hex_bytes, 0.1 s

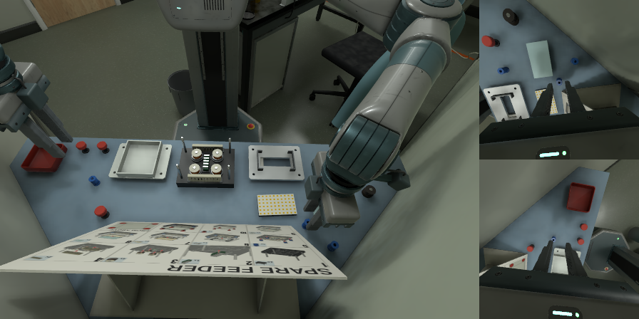R -390 435 327, 0 100 0, 0 0 100, 32. L 174 518 196, 0 100 0, -1 0 -100, 32. Base. Camera 578, 2 83 56, 100 -2 0

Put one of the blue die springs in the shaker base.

801801822800800800C03800800800800800800C03800800800
